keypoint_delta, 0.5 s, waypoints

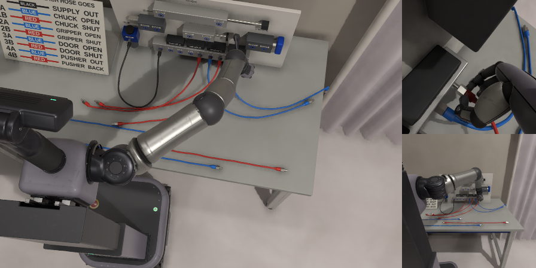R 113 1437 709, -37 84 39, 88 46 -16, 3, tips 15 27 90, 15 48 92, 6 37 54, -9 36 48. Base. Camera 2281, -2 95 30, 100 2 0

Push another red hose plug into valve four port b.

R500497505505503499497498500t501509496i502491495m500500500r500500500 B500500500
